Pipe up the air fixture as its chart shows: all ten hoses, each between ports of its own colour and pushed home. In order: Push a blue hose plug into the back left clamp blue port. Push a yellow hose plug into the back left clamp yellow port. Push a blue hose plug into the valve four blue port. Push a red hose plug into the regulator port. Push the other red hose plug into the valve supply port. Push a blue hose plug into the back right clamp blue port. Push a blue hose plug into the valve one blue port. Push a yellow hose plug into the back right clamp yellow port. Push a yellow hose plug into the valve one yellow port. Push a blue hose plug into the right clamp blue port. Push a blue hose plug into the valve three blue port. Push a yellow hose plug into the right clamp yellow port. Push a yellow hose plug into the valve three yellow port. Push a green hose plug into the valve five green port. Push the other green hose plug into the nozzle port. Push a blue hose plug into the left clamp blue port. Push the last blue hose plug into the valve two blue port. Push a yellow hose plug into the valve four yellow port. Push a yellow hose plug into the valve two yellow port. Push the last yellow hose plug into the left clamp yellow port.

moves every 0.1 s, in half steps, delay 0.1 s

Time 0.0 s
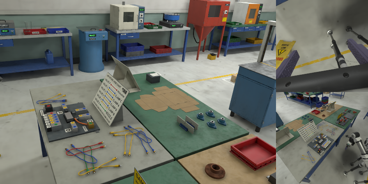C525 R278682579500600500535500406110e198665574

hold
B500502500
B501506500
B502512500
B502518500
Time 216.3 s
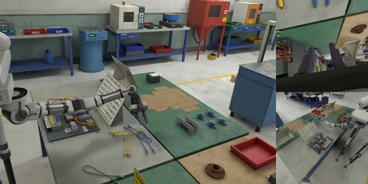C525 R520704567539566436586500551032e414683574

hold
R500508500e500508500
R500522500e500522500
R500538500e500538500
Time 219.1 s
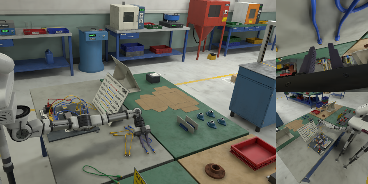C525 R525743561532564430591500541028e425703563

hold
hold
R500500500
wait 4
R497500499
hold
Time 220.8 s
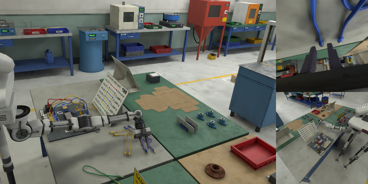C525 R526747556530564430592500539024e426705561

R506516484
R504512488
R502506495
hold
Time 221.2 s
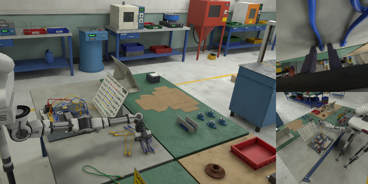C525 R527749554530564429592500539024e427706560

hold
hold
R500502500500500500476
hold
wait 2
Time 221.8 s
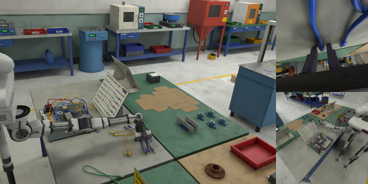C525 R527749554530564429592500539013e427706560

hold
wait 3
R502498499
R502488499e500486500
R500470500e499470503
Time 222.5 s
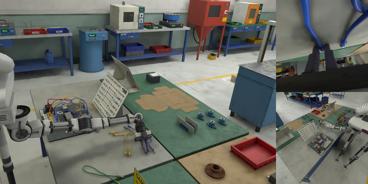C525 R527749554530564429592500539013e427705559

R498452501e497456503
R500442500e497452503
R500450500e499458503
R500456500e498460501
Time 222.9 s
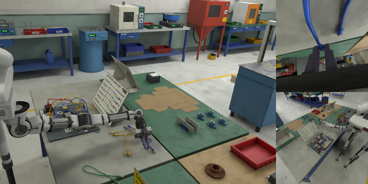C525 R527738554530564430592500539013e426696560

R499458498e500458500
R500454500e500454500
R500454500e500454500
R500454500e500454500
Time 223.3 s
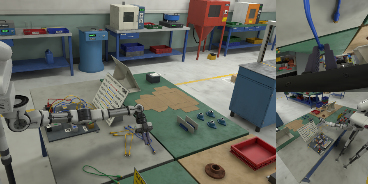C525 R527729554530564429592500539013e426687560

R500460500e501454497
R500474500e502460495
hold
hold
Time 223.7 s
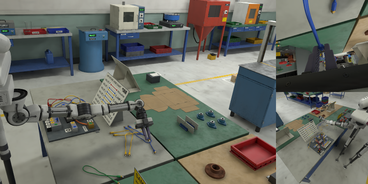C525 R527723554530564429592500539013e427680560

hold
hold
hold
hold
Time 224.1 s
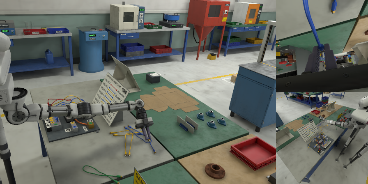C525 R527724554530564429592500539013e427680560

R497478508500496500500
R490454517503494501500
R479428528503490501500
R471414529503488501500
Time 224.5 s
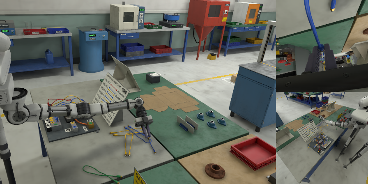C525 R525716556532566432590500543013e422683566

R468408533503486501500
R469410530503486503500e463492546
R467408531503488501500e467480542
R465404530503490501500e470474538
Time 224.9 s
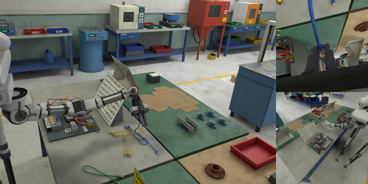C525 R519697563538568437586499551013e413683575

R463402531504492500500
R459406528506492500500
R461404525507494497500
R460406523507496497500
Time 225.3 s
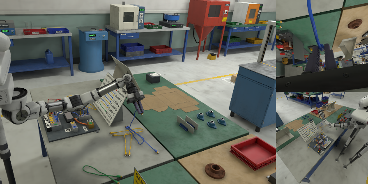C525 R511680568542569442583497556013e408677582

R466424518506498498500
R476448514504498498500
R488474507
hold
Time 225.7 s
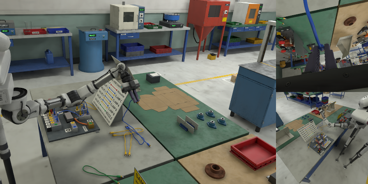C525 R505666571544571445582493557013e406673584

hold
hold
hold
hold
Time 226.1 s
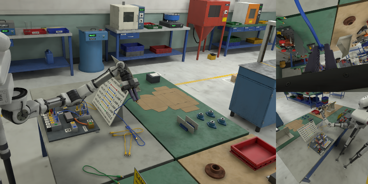C525 R505666571544571445582494557013e406673584

hold
hold
hold
hold
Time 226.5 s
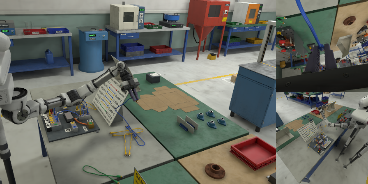C525 R505666571544571445582494557013e406673584

hold
hold
hold
hold
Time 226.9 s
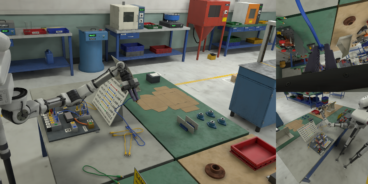C525 R505666571544571445582494557013e406673584

hold
hold
hold
hold
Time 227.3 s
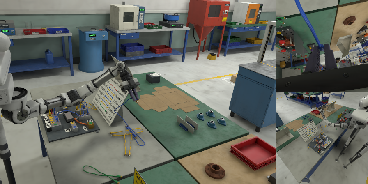C525 R505666571544571445582494557013e406673584

R493478503502500495500e490492508
R485454506506502489500e483482516
R472426510510502483500
R466414512513502479500
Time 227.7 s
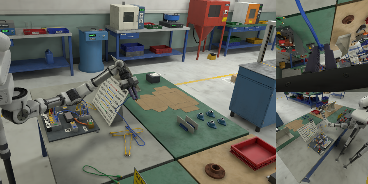C525 R503660572547570447582488556013e403670587

R470422512512500482500
R480442508508500488500
R489470505504500494500
hold
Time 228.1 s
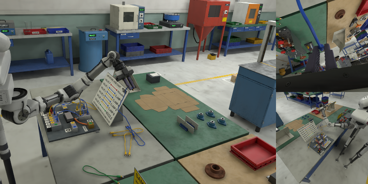C525 R498646574555568452580475555013e400666589

hold
hold
hold
hold
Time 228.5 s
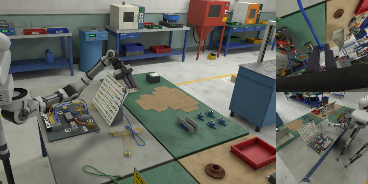C525 R498646574555568452580475555013e400666589

hold
B498499500
B491496500
R499498498 B479489500
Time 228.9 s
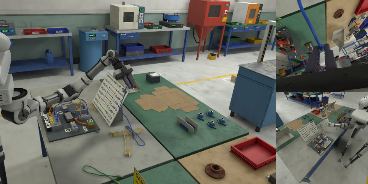C525 R497646574555568452580475555013e399666588

B465481500
B454475500
B448472500
B447471501
